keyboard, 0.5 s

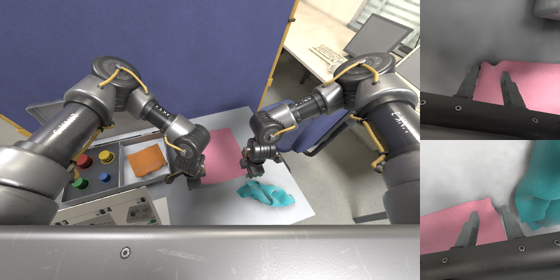R 159 642 273, -1 100 7, 19 7 -98, 38. L -63 644 229, -2 100 7, -19 -7 98, 38. Base. Head 0 56. Camera 670, 0 83 56, 100 0 0

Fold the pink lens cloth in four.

R> d2 r17 s2 k1 l1 z4 L> a1 r18 s2 k1 z3
